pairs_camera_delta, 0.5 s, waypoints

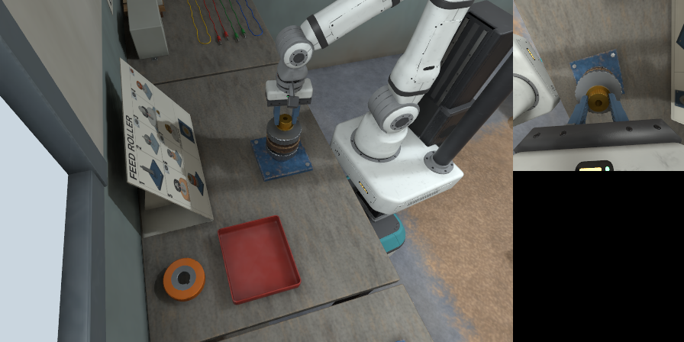R 80 -143 873, -1 57 82, -100 7 -6, 37. Base. Camera 806, 1 -57 -82

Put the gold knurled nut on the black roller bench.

position x=-17 y=+12 z=-38 rotation rx=-0.1 ry=+8.5 rz=+12.4 grip=-9
